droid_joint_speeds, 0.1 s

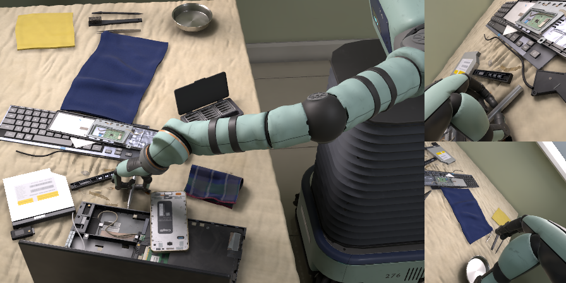R joints 129 77 -64 125 131 -116 117, 467 -145 291, 0 0 -100, 100 0 0, 81, tips 13 -10 103, 18 89 104, 3 90 105. L joints 101 60 -101 59 114 -37 19, 750 315 -3, 0 0 -100, -98 19 0, 3, tips 14 -28 90, 15 -50 91, 5 -37 62. Torso joints 107. Camera 725 1306 1171, -10 -69 -72, -99 11 3

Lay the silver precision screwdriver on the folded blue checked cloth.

[0.00, 0.00, 0.00, 0.00, 0.00, 0.00, 0.00, 0.00, 0.000, 0.000, 0.000, 0.000, 0.000, 0.000, 0.000, 0.000, 0.000, 0.00, 0.00, 0.00, 0.00, 0.00, 0.00, 0.00, 1.00, 0.001, -0.020, -0.001, 0.000, 0.000, 0.000, 0.000, 0.000, 0.000, 0.000]
